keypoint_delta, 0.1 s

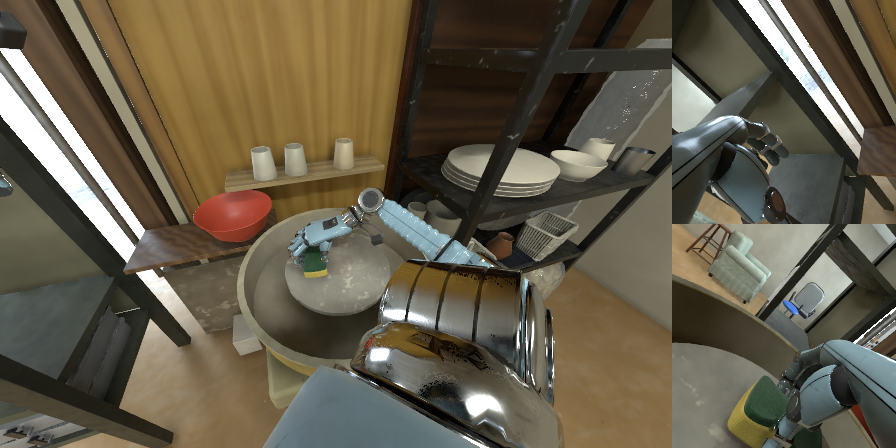R -67 487 443, -6 100 3, -99 -5 -17, 50, tips 16 51 128, 25 118 127, 6 117 127, -11 113 123, -28 115 106. L -459 127 266, 0 100 0, 89 0 -46, 108, tips 16 -23 126, 25 -155 127, 6 -155 127, -11 -156 122, -28 -156 103. Camera 580, 0 62 78, 100 0 0

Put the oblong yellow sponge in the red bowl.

R493501501496501498504501500t499503500i500498500m500499500r500499500l500500500 L500500500
